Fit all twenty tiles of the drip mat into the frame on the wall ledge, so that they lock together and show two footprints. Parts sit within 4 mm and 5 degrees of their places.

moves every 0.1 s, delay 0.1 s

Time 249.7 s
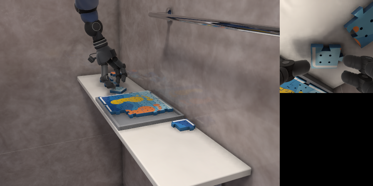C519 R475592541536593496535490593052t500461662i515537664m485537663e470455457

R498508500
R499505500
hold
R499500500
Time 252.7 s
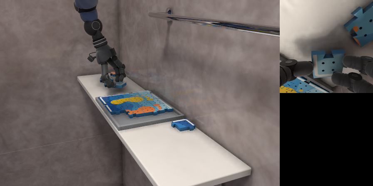C519 R475591541536593497535490593038t500467659i515536662m485519658e469453457

hold
hold
R500494498
R503489494499498500500
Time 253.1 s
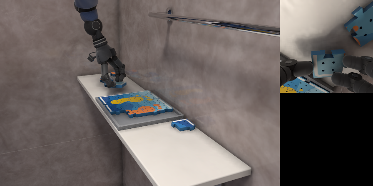C519 R475590541536593497535490593038t500467659i515536662m485519658e469453456

R513490480500494500500
R524495465500490500500
R531498454501488500500i500491497m500499500e515497437
R533498451501486501500t500506498i500490497e512496431
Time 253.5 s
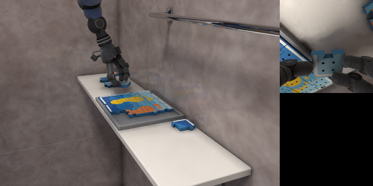C519 R483587531536593500525490596038t500467659i515536662m485519658e472450445

R534497452500485501500t500507497i500489496m500498499
R535498452500485501500t500508497m500497499
R536498451501486500500t500509496i500488495e504507425
R537500448501486500500t500510496i500487495m500497499e500507425
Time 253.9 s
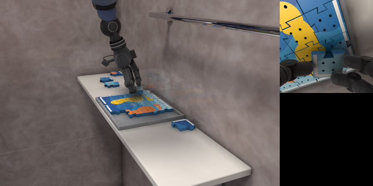C519 R498587510534594508503490599036t500467659i515536662m485517657e476450415

R536499450501486501500e496508429
R535500451500486501500t500511496i500486495m500498500e493509434
R535499452500486500500i500485495e491511438
R534497455501486500500
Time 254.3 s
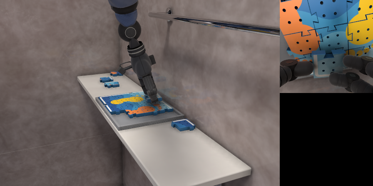C519 R513588489530594516483489598035t500468659i515536662m485515657e474452385

R530499459501488500500e492525446
R524502466500490500500e495535454
R514507479e499532472
R506508492500498500500e502524489
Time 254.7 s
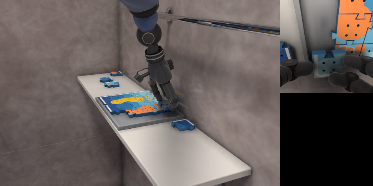C519 R525589473527594521467488594034t500468659i515536662m485514657e471461362

R501505501
Rt500507497i500487496m500502501
Rt500504498i500489496m500504501
hold
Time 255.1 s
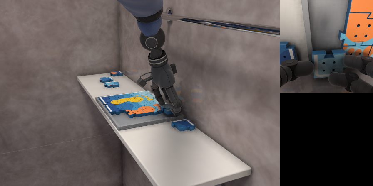C519 R526591472526594522466488593035t500468659i515536662m485515657e471466359

hold
R498500501i500490497m500501501e501508497
R498501501500500501500e502513497
R498501500e501514494
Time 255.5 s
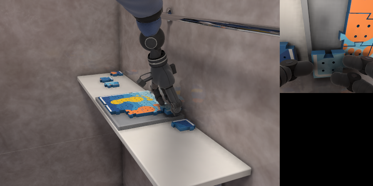C519 R526591472526594522466488593037t500467659i515536662m485518658e471467359

R499500500e501513495
R498502501
R499502501
R499503501
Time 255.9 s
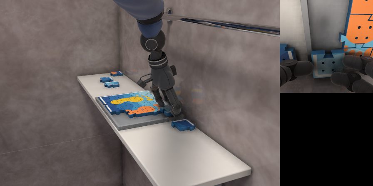C519 R526593472526594522466488593037t500467659i515535662m485518659e471471357

R499503501
hold
hold
hold
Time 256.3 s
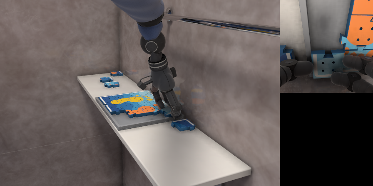C519 R526594472526594522466488593037t500467659i515535662m485518659e472472358

R498498500t500503499i500495499
R498497500t500501500i500499500
R499496500t500498500i500502502m500502500
R499495501t500497500i500503505m500503500
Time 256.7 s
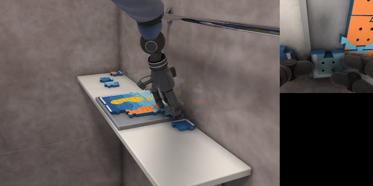C519 R526594472526594522466488593037t500467660i515535662m485518659e472472358

R498493500t500494500i500506509m500509500
R498491500t500494503i500503507m500516504
R498490500t500496503i500502503m500515505
R498491501t500499502i500498497
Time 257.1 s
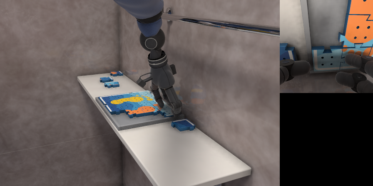C519 R526591472526594522466488593051t500461661i515541670m485530661e471471357

R499492501i500496493
R499494500t500501500
R499496500
hold
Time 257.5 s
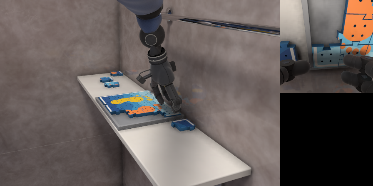C519 R526589472526594522466488593052t500461662i515537664m485536664e471470357

hold
R495493501500499500500
R490489503
R481491514499499502500e503493512
R471497528497499504500e510493529
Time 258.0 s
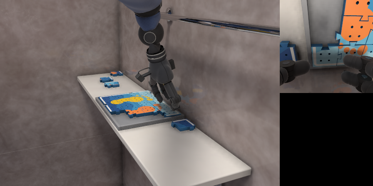C519 R524587472525594522466487593052t500462662i515537663m485536664e470469356

R465500539496498506500e514495541
R463500544497498507500e514496545
R464501547497498507500e513495549
R464502548496498506500
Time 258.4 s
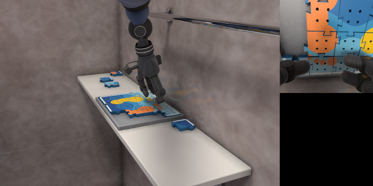C519 R511587487518597519464489593052t500462662i515537663m485536664e475466371

R464501550496498506500
R464500550496498507500e509500556
R466500550496497507500e507501557
R470500551497497506500e504502559
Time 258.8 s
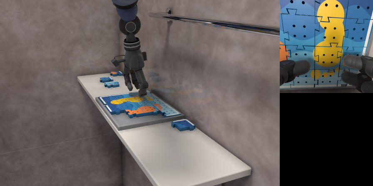C519 R495588507508599513463490592052t500462662i515537663m485536664e480464395

R472503552497498507500e502505559
R474503552496498507500
R473502554496498506500
R472501553496498506500
